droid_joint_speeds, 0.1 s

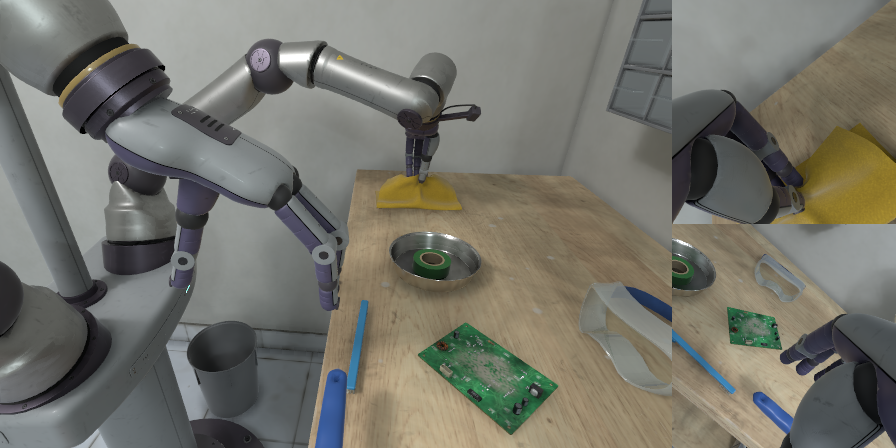R joints -17 -12 129 -43 39 37, 381 -279 188, 0 0 -100, 100 2 0, 106, tips 16 -12 136, 28 115 137, 6 116 138, -18 116 134. L joints -14 53 61 -56 84 112, 651 271 74, 0 0 -100, -13 -99 0, 0, tips 16 -41 138, 23 -58 139, 5 -56 139, -12 -53 134. Camera 453 -533 372, 0 88 -47, 100 0 0

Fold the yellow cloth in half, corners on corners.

[-0.01, 0.00, 0.00, 0.00, 0.00, 0.01, 0.00, 0.000, 0.000, 0.000, 0.000, 0.000, 0.000, 0.000, 0.000, 0.000, 0.000, 0.000, 0.000, -0.21, 0.06, -0.12, 0.08, 0.19, 0.07, 1.00, 0.000, 0.000, 0.000, 0.000, 0.000, 0.000, 0.000, 0.000, 0.000, 0.000, 0.000, 0.000]
